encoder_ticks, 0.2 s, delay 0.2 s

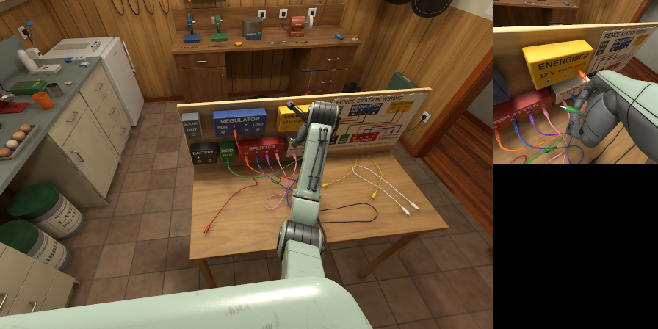R joints -68 43 86 0 -96 37, 312 680 265, -33 17 -93, 77 62 -16, 0, tips 23 41 128, 25 67 131, 8 53 78, -14 51 69. Torso joints 729. Base. Head 83 48. Camera 40 79 847, 8 66 -74, 99 -12 0
1276,2532,3026,2050,961,2474,0,23,41,128,25,67,131,8,53,78,-14,51,69,729,0,0,2048,2994,2595

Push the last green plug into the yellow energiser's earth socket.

1282,2559,2990,2057,964,2470,0,24,44,127,26,63,129,8,54,79,-14,51,69,729,0,0,2048,2994,2595
